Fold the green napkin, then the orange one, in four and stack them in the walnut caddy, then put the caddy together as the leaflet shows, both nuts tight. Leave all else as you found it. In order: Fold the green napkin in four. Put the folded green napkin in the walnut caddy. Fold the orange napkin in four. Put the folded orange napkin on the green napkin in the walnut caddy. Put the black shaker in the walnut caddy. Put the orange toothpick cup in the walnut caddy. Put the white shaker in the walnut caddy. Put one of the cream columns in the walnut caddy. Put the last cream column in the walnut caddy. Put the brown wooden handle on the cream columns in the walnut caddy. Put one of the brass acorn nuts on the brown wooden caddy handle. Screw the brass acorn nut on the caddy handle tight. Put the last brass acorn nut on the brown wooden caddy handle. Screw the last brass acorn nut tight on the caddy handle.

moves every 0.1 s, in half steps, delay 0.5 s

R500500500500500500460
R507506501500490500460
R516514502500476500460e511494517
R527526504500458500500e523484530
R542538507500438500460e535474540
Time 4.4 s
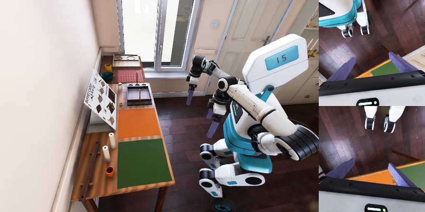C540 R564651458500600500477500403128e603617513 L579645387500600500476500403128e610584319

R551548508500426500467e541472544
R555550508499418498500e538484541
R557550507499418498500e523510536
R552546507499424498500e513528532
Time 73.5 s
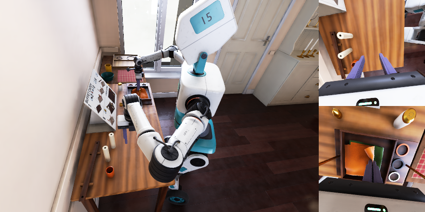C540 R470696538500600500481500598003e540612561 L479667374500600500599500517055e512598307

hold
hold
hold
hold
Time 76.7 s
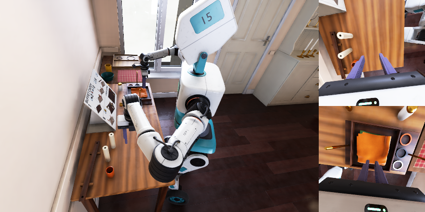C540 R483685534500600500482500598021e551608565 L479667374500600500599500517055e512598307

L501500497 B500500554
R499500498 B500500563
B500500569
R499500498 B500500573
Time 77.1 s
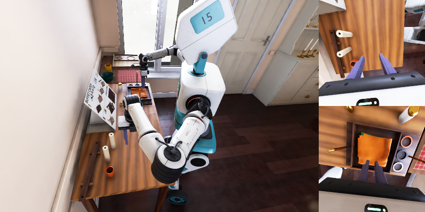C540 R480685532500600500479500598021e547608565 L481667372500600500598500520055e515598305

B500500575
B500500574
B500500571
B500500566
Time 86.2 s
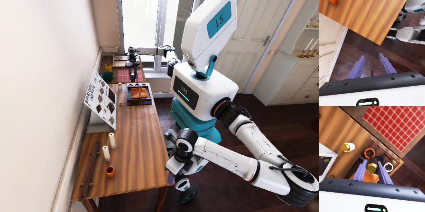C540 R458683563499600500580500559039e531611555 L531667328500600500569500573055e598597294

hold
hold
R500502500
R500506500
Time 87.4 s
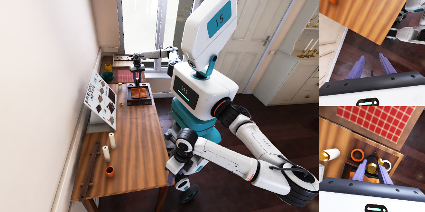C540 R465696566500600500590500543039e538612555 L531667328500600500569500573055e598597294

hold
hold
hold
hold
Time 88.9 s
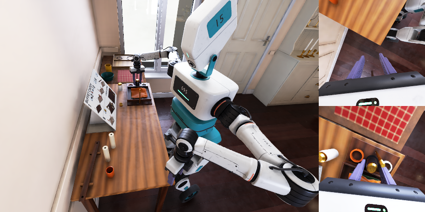C540 R465698566500600501590500543050e537612555 L531667328500600500569500573055e598597294

R492490367492506497500e477502501
R492490367493506499500e472508500
R492490367493504499500e459508499
R492490367492504497500
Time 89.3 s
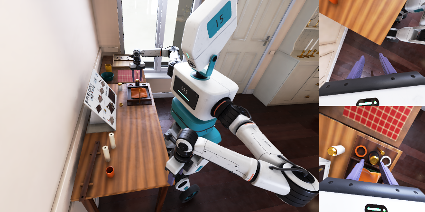C540 R465686561499600500590501543058e540611555 L531667328500600500569500573055e598597294

R494492367492504497500
R494490367492504497500
R491490366493504499500
R489490366493504499500
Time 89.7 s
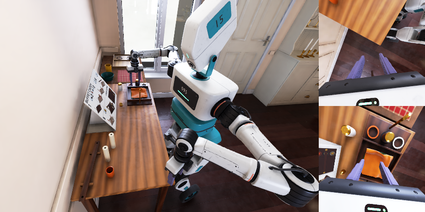C540 R464682534501600496592501539058e536611555 L531667328500600500569500573055e598597294

R492490367490504497500
R492490367491506499500
R493488369493506499500
R492488367493504499500
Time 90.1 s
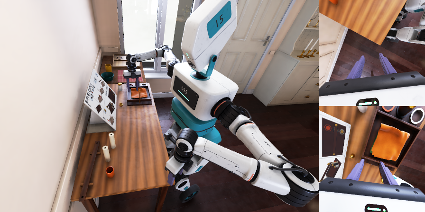C540 R462680505503600492593501536058e522610554 L531667328500600500569500573055e598597294

R492490367493504499500e404492427 Le500502500
R492490367493504499500
R490488368493506499500
R493490369493506499500
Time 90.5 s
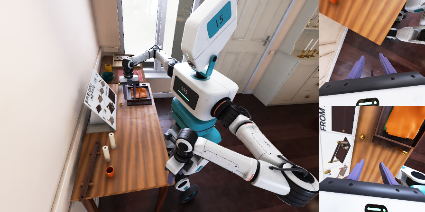C540 R461678480504599487594501534058e501609547 L531667328500600500569500573055e598597294

R492490367491504499500
R490488368491504499500
R490488368491504499500e456490391
R490490368491504499500
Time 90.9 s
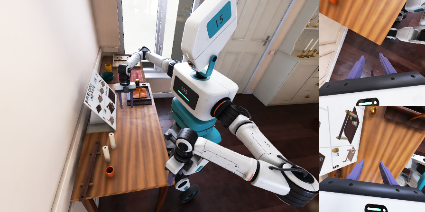C540 R459675447504598483595501530058e479608530 L531667328500600500569500573055e598597294

R488488369493506499500
R490488368493506499500
R490490368492504501500
R488490369492504501500
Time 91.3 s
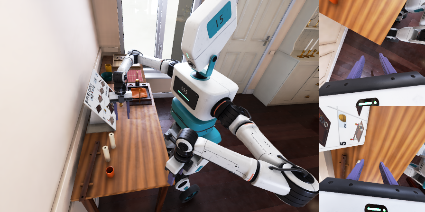C540 R458673421505598479596501527058e464608507 L531667328500600500569500573055e598597294

R488488369492506501500
R489492371494506500500
R490510383494504500500
R489532403494504500500
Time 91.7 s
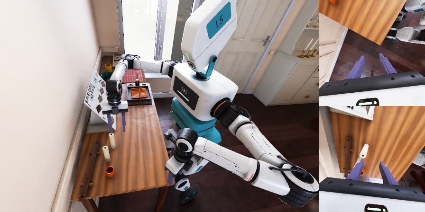C540 R456670389507596474597500523058e458606482 L531667328500600500569500573055e598598294

R490568444
R491592482496500501500
R492586501
R493560505
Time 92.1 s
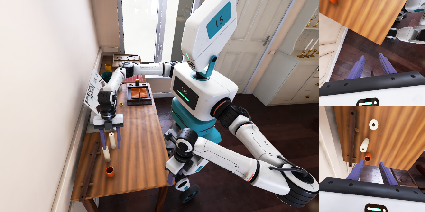C540 R455668360507595469598500519058e461607455 L531667328500600500569500573055e598598294

R496530501
hold
hold
hold
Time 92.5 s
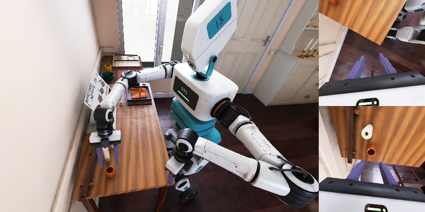C540 R454681346507594467598499518058e467614442 L531667328500600500569500573055e598598294

hold
R497514503
R493528505
R493540505
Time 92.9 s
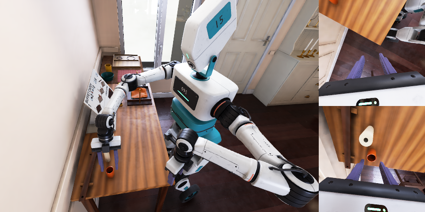C540 R453689346506594466598500518058e467619442 L531667328500600500569500573055e598598294

R496544501
R500542500
R502534499
R500518500
hold
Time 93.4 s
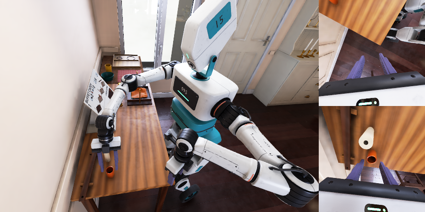C540 R453692347506594466598500518058e467620442 L531667328500600500569500573055e598598294

hold
R500500500500500500460
R498500501500500500460
R500500500500500500460
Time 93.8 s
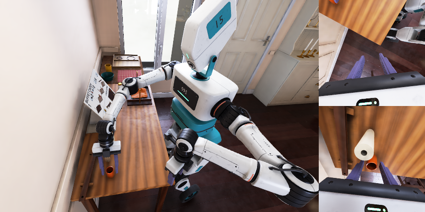C540 R452701347506594466598500518058e468625441 L531667328500600500569500573055e598598294

hold
R500500500500500500460
hold
hold
hold
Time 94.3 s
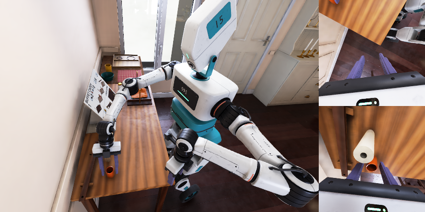C540 R452702347506594466598500518052e468625441 L531667328500600500569500573055e598598294

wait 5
R500478500
R500452500
R500420500
R500398500
R500384506
R501382519
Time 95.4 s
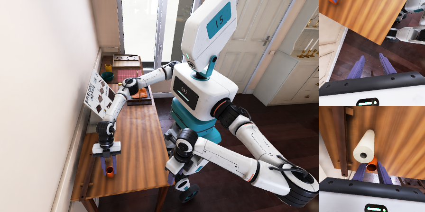C540 R452702347506594466598500518038e468625441 L531667328500600500569500573055e598598294

R500404554500498500500
R497434590
R499470615499496498500
R499498626501494497500
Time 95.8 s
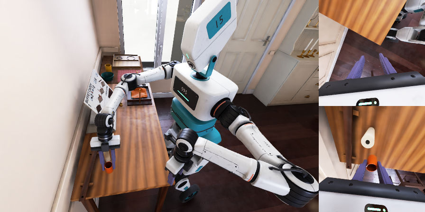C540 R452686347506594466598500518038e466617443 L531667328500600500569500573055e598598294

R500510627501494497500e488504621
R500512629501494497500e500504623
R501512631502494499500e511506623
R499512632e522508618
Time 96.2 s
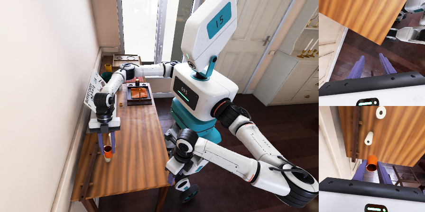C540 R452665358505594466598501519038e461606456 L531667328500600500569500573055e598598294

R498512630502496499500e532510617
R498512630501494497500e542508610
R500510627501494497500
R500510629502494499500
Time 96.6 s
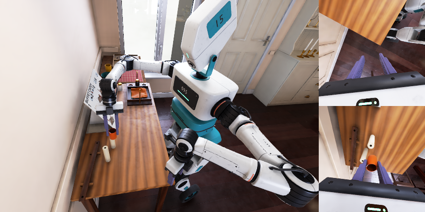C540 R452665386507594465597501522038e458606483 L531666328500600500569500573055e598597294

R498512630502494499500
R498512630
R498512630501496497500
R500510629502494499500
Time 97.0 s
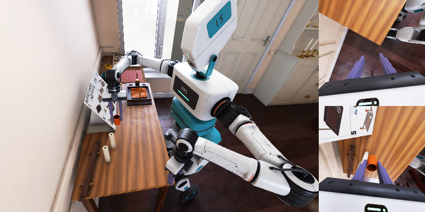C540 R451667414508594466597501526038e465608510 L531667328500600500569500573055e598597294

R500508627502494499500
R500508627502496499500
R498510628502496499500
R498510628502496499500
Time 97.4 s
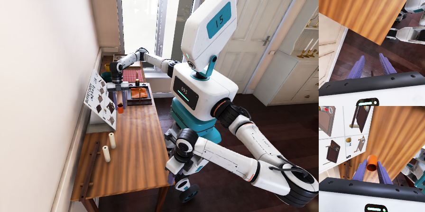C540 R451669438509594466596501529038e480610531 L531667328500600500569500573055e598598294

R498508628502494499500
R499508626e549500519
R500510627502496499500e541504516
R498510628502494499500e532502511
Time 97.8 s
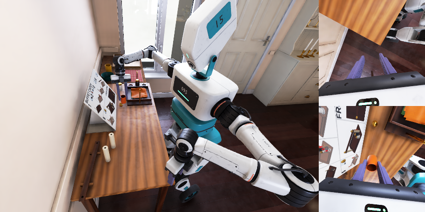C540 R451671470511594467595501533038e498610545 L531667328500600500569500573055e598598294

R498508628e522498506
R497508626503496501500e512500504
R498510628503494501500
R498512628
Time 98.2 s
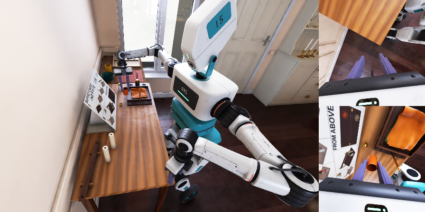C540 R450673498512594467593500536038e511609551 L531667328500600500569500573055e598598294

R499516626502496499500
R498526617503494501500
R496552592503496501500
R496574564
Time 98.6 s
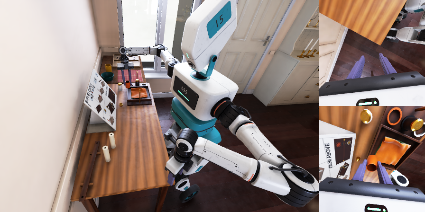C540 R450675526513594468592500539038e516609552 L531667328500600500569500573055e598597294

R496572534
R497554514503498501500
R497528503
R498508501
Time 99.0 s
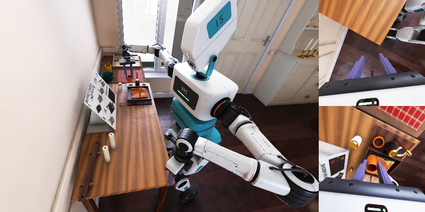C540 R450678553514593468591501542038e511609551 L531667328500600500569500573055e598597294

hold
hold
R502502499
R504506499
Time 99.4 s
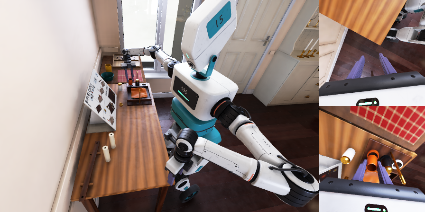C540 R450692562515594468590500543038e503610547 L531667328500600500569500573055e598597294

R504510499
R502510499
R500510500
R500510500
R500510500
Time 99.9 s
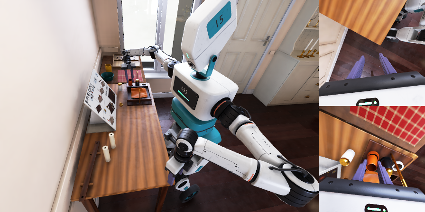C540 R449694563514594469590501543038e503610547 L531667328500600500569500573055e598597294

R500510500
R500508500502502499515
R500504500502502499512
R500500500500500500500
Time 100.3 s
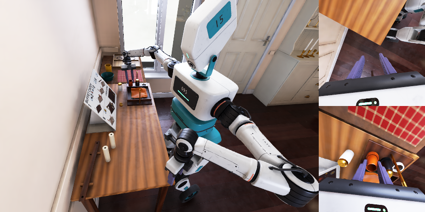C540 R450696562514594469590500543038e502610547 L531667328500600500569500573055e598597294

hold
R500500500
hold
hold
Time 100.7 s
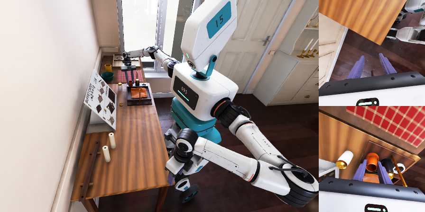C540 R450698562515594469590500543038e502611547 L531667328500600500569500573055e598597294

hold
R500482500
R498458501
R492436497503498501500
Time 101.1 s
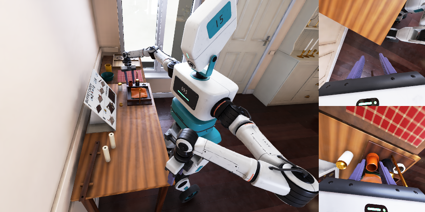C540 R450698562515594469590500543050e501611547 L531667328500600500569500573055e598597294

R480424489507494506508
R453436474518484512500e519498510
R428458460528476517500e501502502
R414486453531472518500e483502494
R420510457527474519500
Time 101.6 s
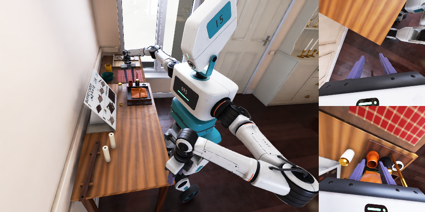C540 R450692562515594470590500543050e503610548 L531667328500600500569500573055e598597294

R445522470519482514500
R469524482512490508500
R486516493
hold
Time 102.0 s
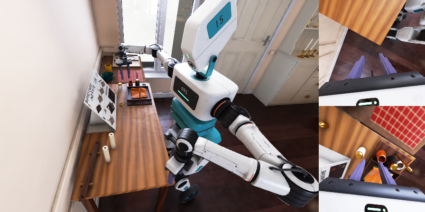C540 R438680556508599486584501555057e507609549 L531666328500600500569500573055e598598294

hold
hold
hold
R500520500
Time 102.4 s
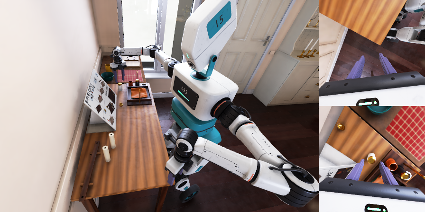C540 R427684550500600500576500565058e502609547 L531667328500600500569500573055e598597294

R498540501
R498556501
R500562500
R500556500
R500546500
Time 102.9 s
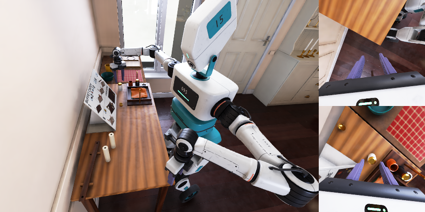C540 R427685550500600500576500565058e502609547 L531667328500600500569500573055e598597294

R500526500
hold
hold
R500500500500500500460
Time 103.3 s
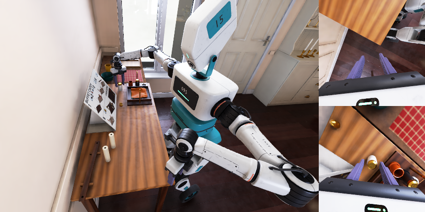C540 R427697550500600500576500565058e500610546 L531667328500600500569500573055e598597294

R500500500500500500460
R500500500500500500460
hold
R500500500500500500460
R500500500500500500490
R500500500500500500490
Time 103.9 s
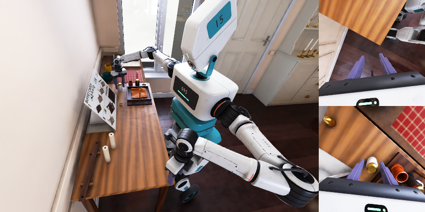C540 R427702550500600500576500565058e498611545 L531667328500600500569500573055e598597294

R500500500500500500490
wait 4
R500478500
R503452501
R513426506
R530412510
R560418521e570494530
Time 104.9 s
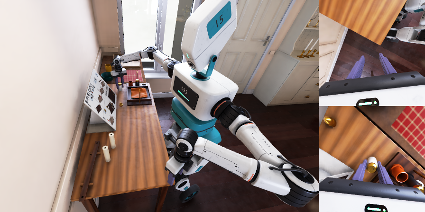C540 R427702550500600500576500565039e498611545 L531667328500600500569500573055e598597294

R591436532e595498533
R610458538e608494528
R617472539e611496520
R620476540499498498500
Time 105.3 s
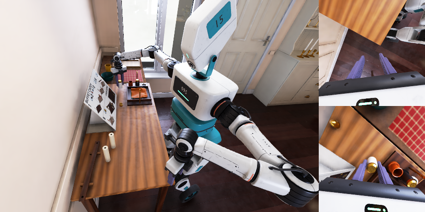C540 R428693551500600500576500565039e502609547 L531667328500600500569500573055e598597294

R618482541
R615502540e603496493
R605528535e588504488
R569562522e556514490
